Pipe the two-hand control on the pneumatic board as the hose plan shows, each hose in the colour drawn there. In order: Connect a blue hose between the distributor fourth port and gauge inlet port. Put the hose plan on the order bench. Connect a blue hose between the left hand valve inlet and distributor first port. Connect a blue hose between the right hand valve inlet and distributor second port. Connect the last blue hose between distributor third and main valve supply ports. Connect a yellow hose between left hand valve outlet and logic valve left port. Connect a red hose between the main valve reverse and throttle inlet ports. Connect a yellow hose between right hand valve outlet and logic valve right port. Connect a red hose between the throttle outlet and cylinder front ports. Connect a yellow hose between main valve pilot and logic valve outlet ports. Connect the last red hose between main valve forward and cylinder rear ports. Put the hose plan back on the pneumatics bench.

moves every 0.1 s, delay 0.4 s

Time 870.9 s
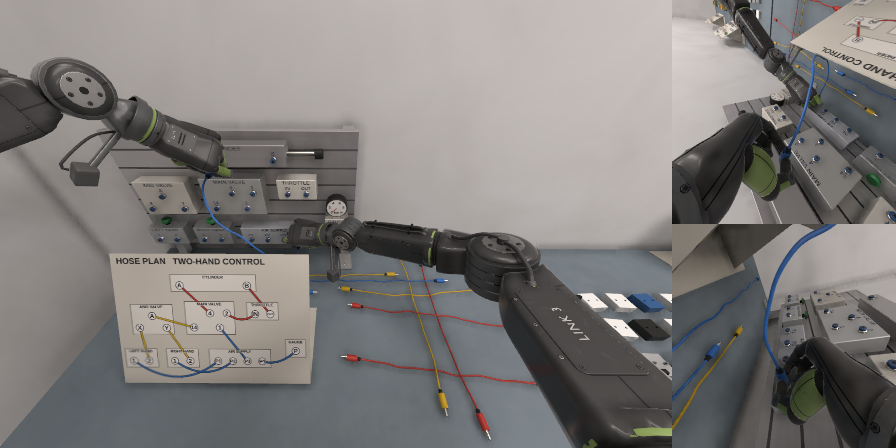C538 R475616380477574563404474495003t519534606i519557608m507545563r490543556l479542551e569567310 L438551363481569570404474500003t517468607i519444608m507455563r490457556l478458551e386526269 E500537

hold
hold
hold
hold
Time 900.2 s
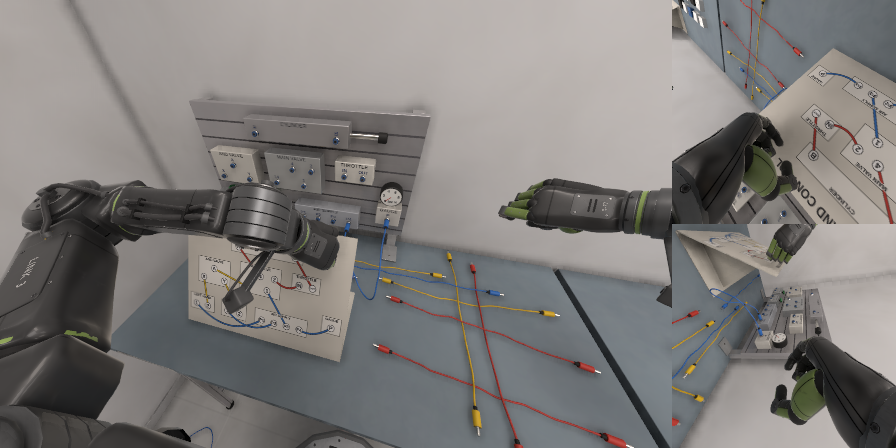C541 R593569335505570571405483524013t517527606i517567608m507543574r490541566l479539559e637551227 L489585330469562572414449507013t517473606i517433608m507457574r490460566l478461559e410551313 E514540

L499501502
L500501502
L500501502
L500501502
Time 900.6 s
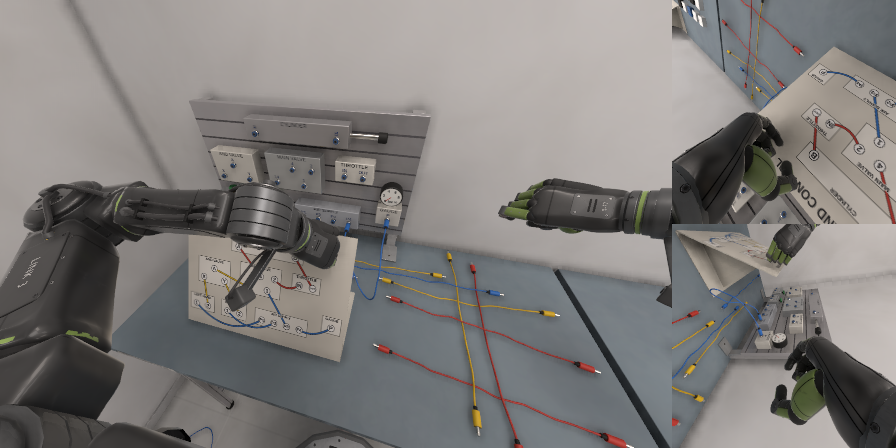C541 R593569335505570571405483524013t517527606i517567608m507543574r490541566l479539559e637551227 L489585331469562572414449507013t517473606i517433608m507457574r490460566l478461559e411551313 E514540

L500500502
L499500502
L499501502
L499501502
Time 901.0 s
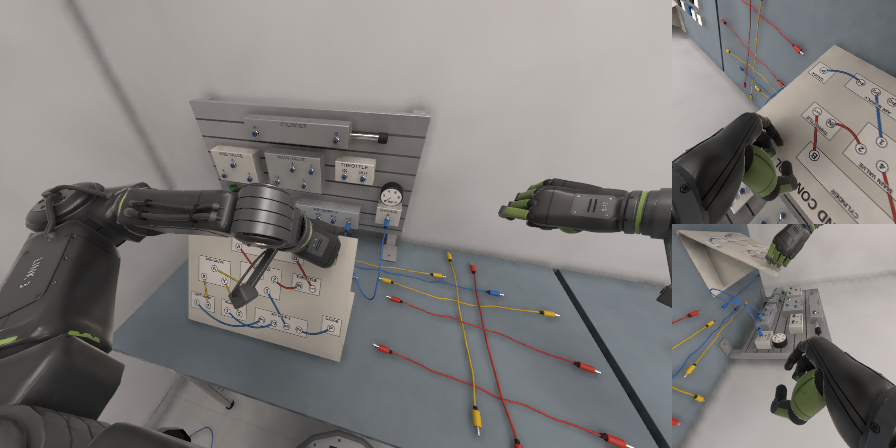C541 R593569335505570571405483524013t517527606i517567608m507543574r490541566l479539559e637551227 L489586332469562572414449507013t517473606i517433608m507457574r490460566l478461559e411552313 E514540

L500501502
L500501502
L500501502
L499501503
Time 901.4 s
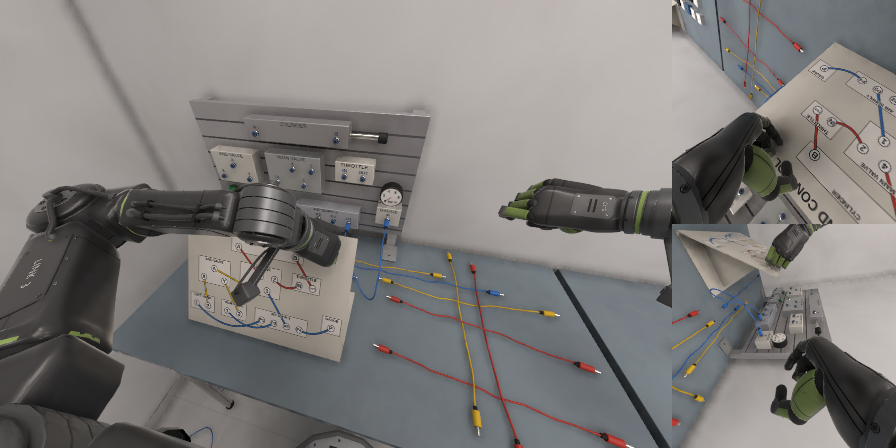C541 R593569335505570571405483524013t517527606i517567608m507543574r490541566l479539559e637551227 L490587334469562572414449507013t517473606i517433608m507457574r490460566l478461559e411552313 E514540

L499501503
L499501503
L500501501
hold
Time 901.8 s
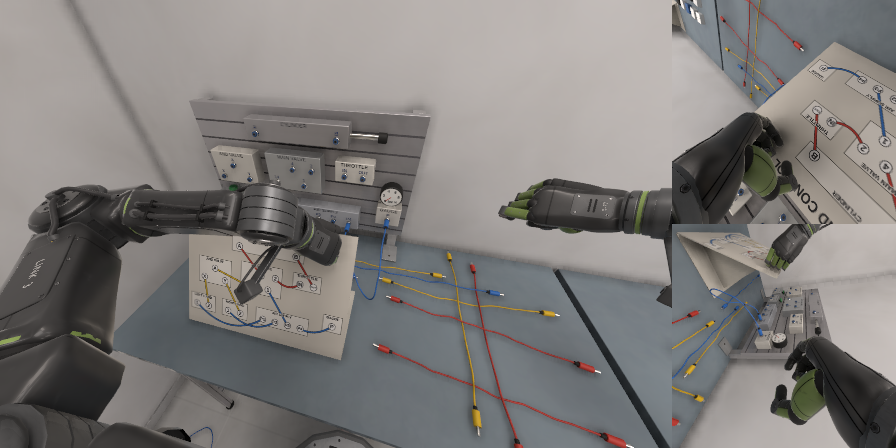C541 R593569335505570571405483524013t517527606i517567608m507543574r490541566l479539559e637551227 L490588335469562572414449507013t517473606i517434608m507457574r490460566l478461559e411553314 E514540

hold
hold
B496500500
B484501500
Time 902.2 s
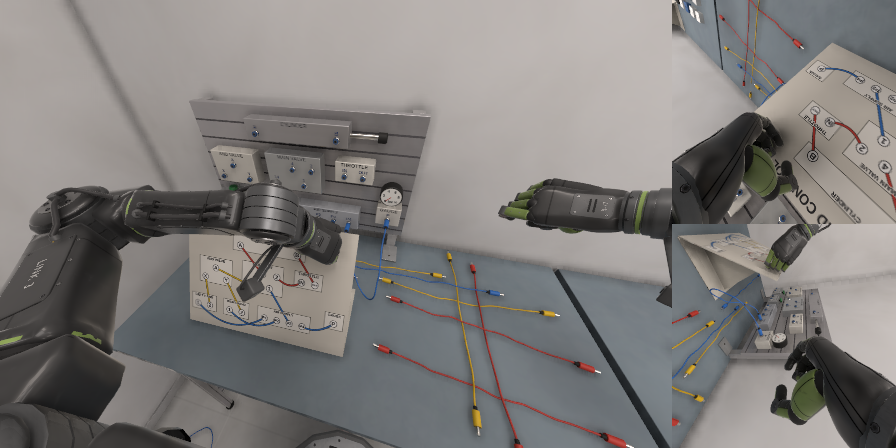C541 R593569335505570571405483524013t517527606i517567608m507543574r490541566l479539559e637551227 L490588336469562572414449507013t517473606i517434608m507457574r490460566l478461559e411553313 E514540

B469502499
B455503499
B447504499
L497497495 B446504499
B452503499
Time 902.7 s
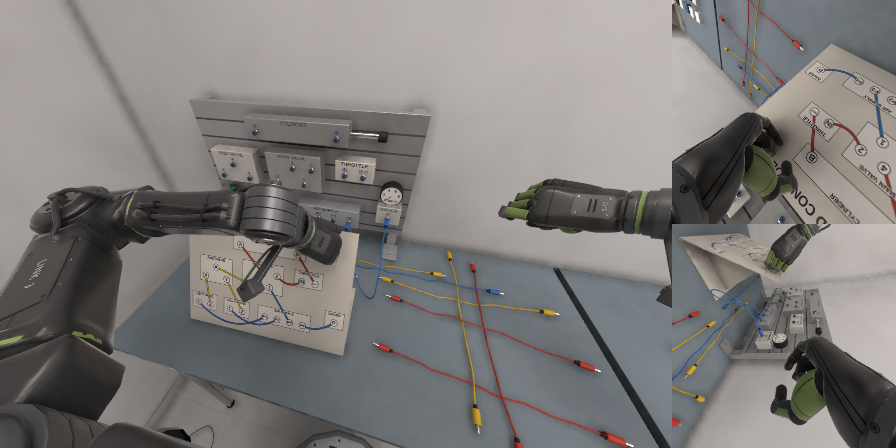C541 R593569335505571571405483524013t517527606i517567608m507543574r490541566l479539559e636550225 L490589335469563571414449507013t517473606i517433608m507457574r490460566l478461559e410553311 E514540

B463502500
B478501500
hold
hold
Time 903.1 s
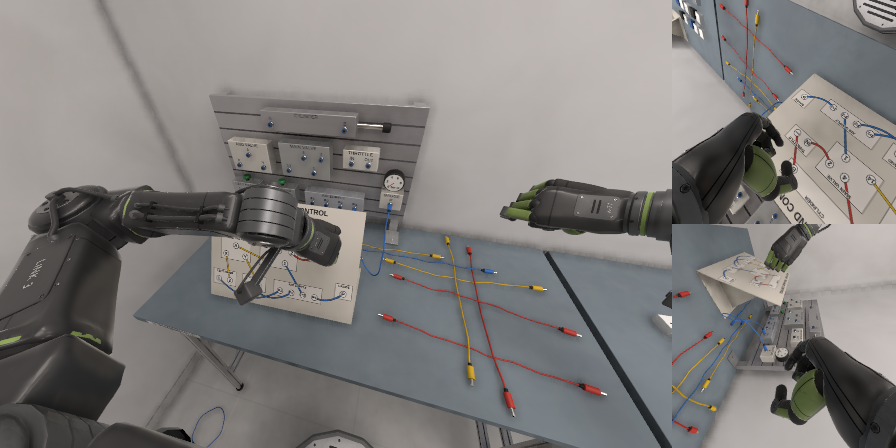C540 R593568334505570572404483524013t517527606i517567608m507543574r490541566l479539559e637551227 L490588335469562572414449507013t517473606i517433608m507457574r490460566l478461559e411553314 E514540

hold
hold
hold
hold
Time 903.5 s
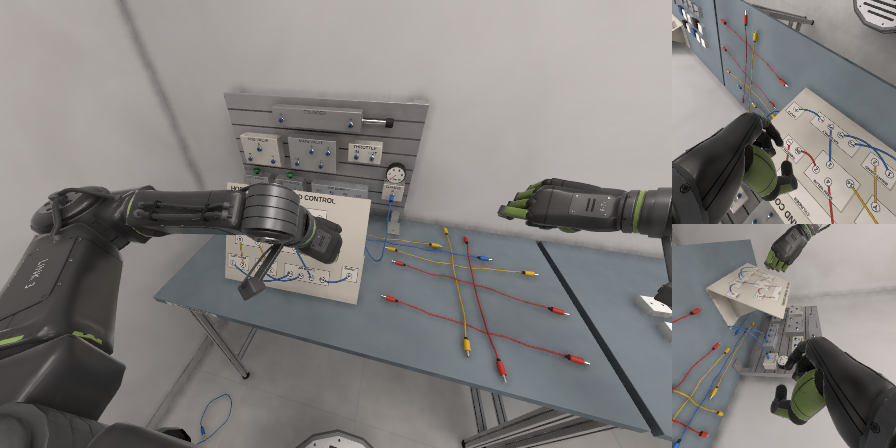C540 R593568336505570571404483524013t517527606i517567608m507543574r490541566l479539559e638551230 L490588337469562572414449507013t517473606i517433608m507457574r490460566l478461559e412554316 E514540

hold
hold
hold
R499499500 Lt500500501i500499502
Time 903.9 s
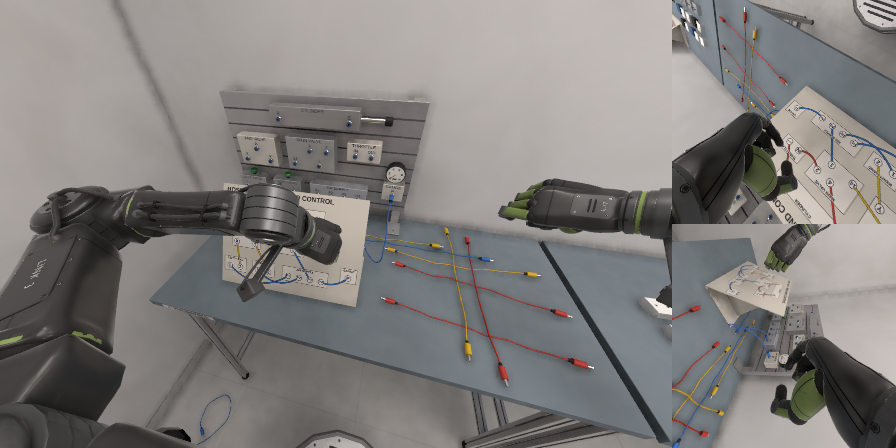C541 R593569335505570571405483524013t517527606i517567608m507543574r490541566l479539559e637551226 L490588336469562572414449507013t517473606i517433608m507457574r490460566l478461559e411553313 E514540

R499498498 Lt501505508i499492510m499499510r500500503l501500501
Lt502517517i500478517m498492530r499501521l502503511
Lt501528517i501471515m498465547r497479548l500493536
Lt498531510i504471506m498446540r495444551l495462548
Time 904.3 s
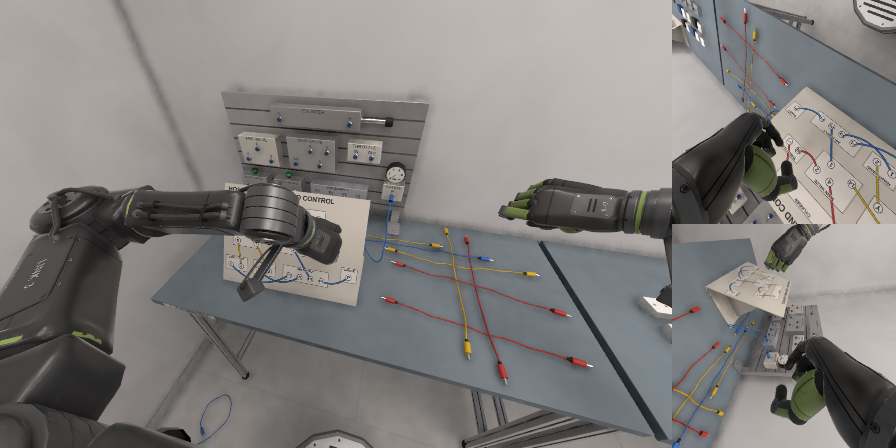C541 R593569335505570571405483524013t517527606i517567608m507543574r490541566l479539559e637551227 L490588336469562572414449507013t517473606i517433608m507457574r490460566l478461559e411553314 E514540

Lt497522501i505483499m499451521r498439534l490436532
L499499499t497511498m500471504r500457509l493447511
Lt498505498m500485499r502482499l498472496
Lt499503499i500499500r501490498l501490496
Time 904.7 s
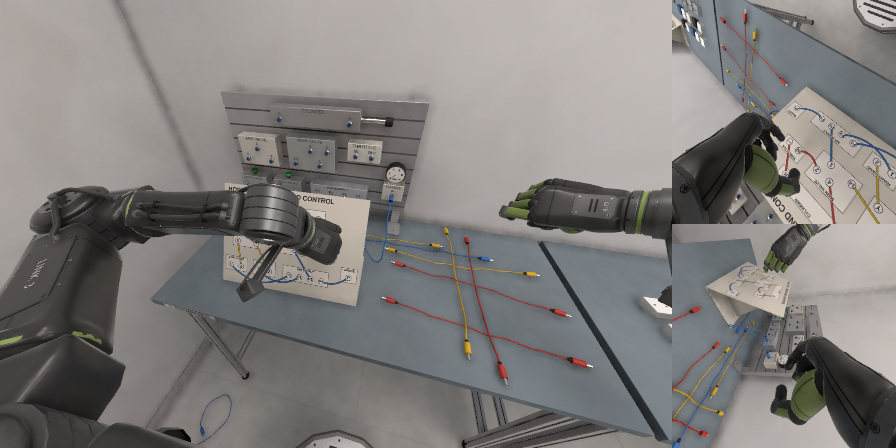C541 R593569335505570571405483524013t517527606i517567608m507543574r490541566l479539559e637551227 L490588336469562572414449507043t519488622i517412625m505449605r489461589l480464573e411553314 E514540

Lm500495500r500493499l500493496
R499499499 L499498500t500500501i500501500m500499500r500497499l500496498
R500501499500502500500 L498496502499497499500m500501500
R501504498500504499500 L498493504498493498500t500496501i500503501m501500500r500503500l500499500
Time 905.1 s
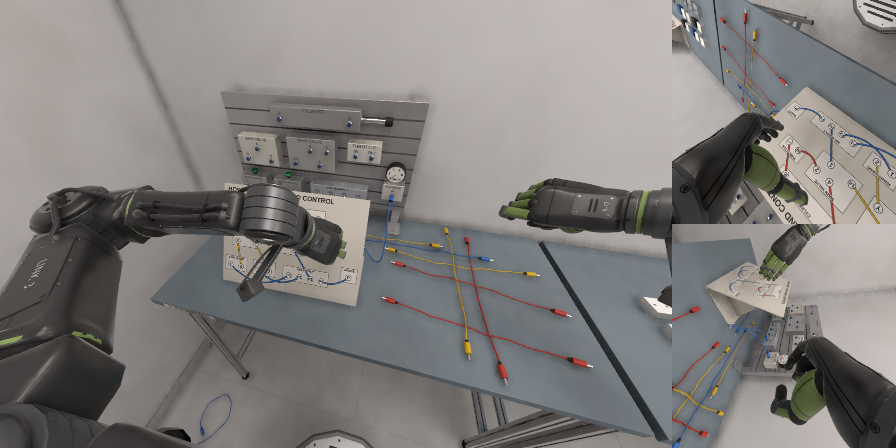C541 R593569335505570571405483524013t517527606i517567608m507543574r490541566l479539559e637551227 L490588336469562572414449507096t516510624i521395624m504400626r487401623l471404607e411553313 E514540

R502507497499506499500 L498490506497490497500t500497501m500503500
R502509496499507499500 L497488508496488497500t500495501i500505501m500506500r500505500l500503502
R502511496499508499500 L496486510495486496500m500505500l500501501
R503511496499509499500 L496484510495485496500t500495501i500503501m500501500r500506500l500504502
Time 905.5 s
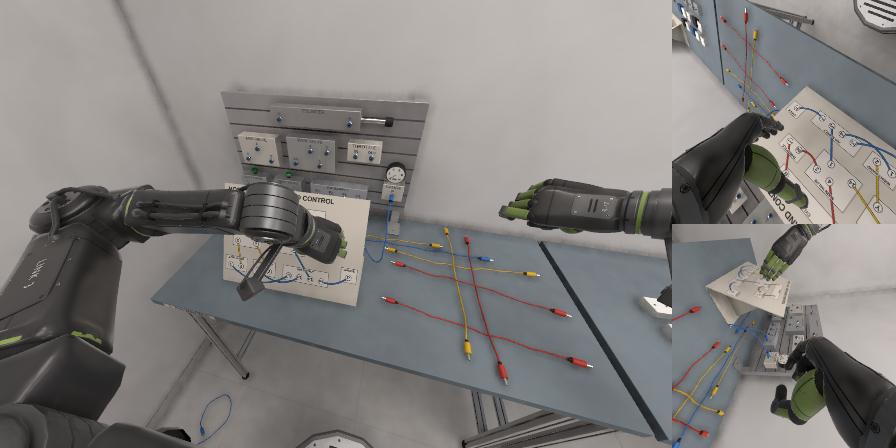C541 R593569335506570571405483525013t517527606i517567608m507543574r490541566l479539559e637551227 L490588336468563571414450506096t515512623i521396624m504394625r488394621l472398603e411553313 E514540

R503511496499509499500 L496485511495485496500t500483502i500509501m500503500
R503511496499509499500 L496485512495485496500t500495501i500503500m500502500r500506500l500505502
R503512496499509498500 L496485511495485496500t500487501i500507500m500505500
R502511496499509498500 L496485511495485496500t500504498i500500499m500505500r500505500l500505502
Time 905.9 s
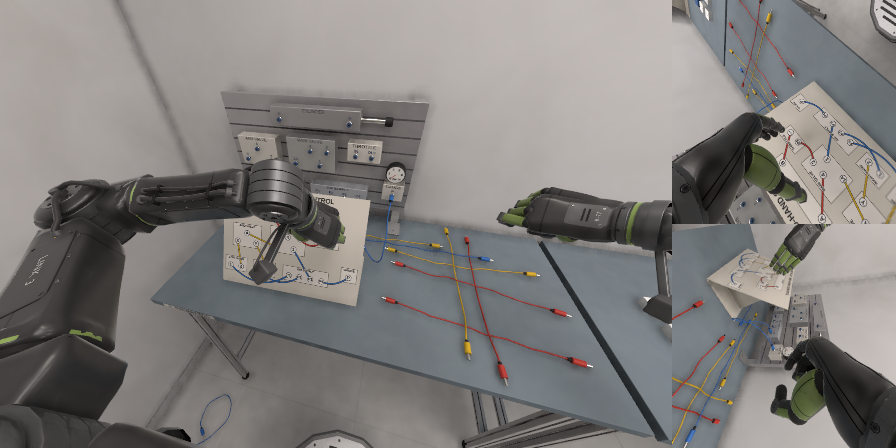C541 R595572334513571569407484533013t517527606i517567608m507543574r490541566l479539559e637551224 L489584339461567563412453496093t515507624i521400626m504398625r488398621l472399604e413551315 E514540

R502511496499509499500 L496485511495485496500i500502499m500505500
R503511496499509499500 L496484511495485496500t500504498i500502499m500505500r500505500l500504502
R503512496499509499500 L496485511495485496500t500498499i500504499m500505500
R503512496499509499500 L495485512495485496500t500495500i500505500m500505500r500505500l500505501
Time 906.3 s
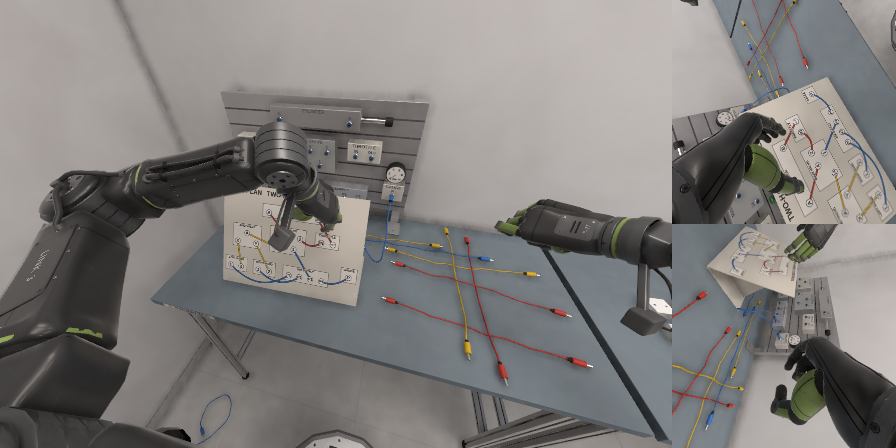C541 R597579332524572565413487547013t517527606i517567608m507543574r490541566l479539559e637551222 L487577344452575545412458477077t515496626i521406626m504402625r488405621l472404606e416548316 E514540

R503511497499509499500 L495485512495485496500t500494500i500505500m500505500r500504500
R503511497499509498500 L495485511495485496500t500494500i500506500m500505500r500505500l500505500
R503512497499509498500 L495486511495485496500t500495500i500505500m500505500r500505500l500503500e507489501
R503511496499509499500 L495486511495485496500t500495500i500506500m500505500r500505500l500505500e505485499
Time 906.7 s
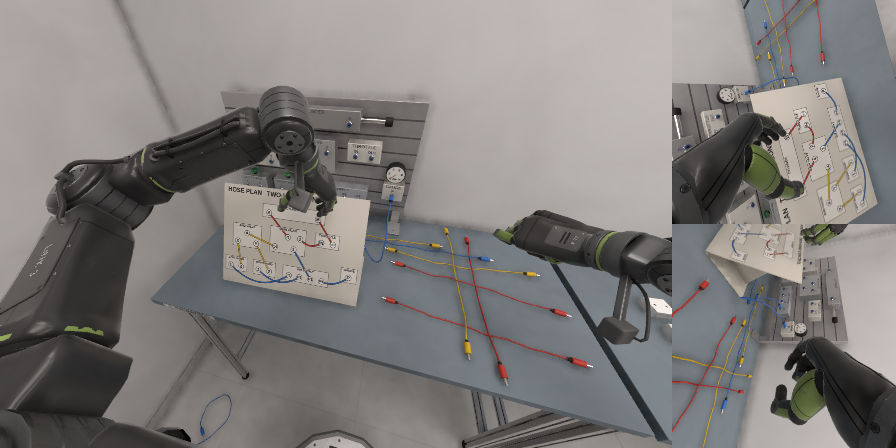C541 R599584331534572560420489559013t517527606i517567608m507543574r490541566l479539559e637552222 L485572349449581527417461461073t515497624i521410625m504408625r488410621l472408608e419545317 E514540

R503511495499509499500e500500505 L495485511495484496500t500495500m500505500r500504500e505482498
R504511496499509499500 L495488511495485496500m500505500e505484499
R504511497499509499500 L494496516496485496500t500492500i500504500m500502500
R503512497499509499500 L493506520496485496500t500500501i500500501
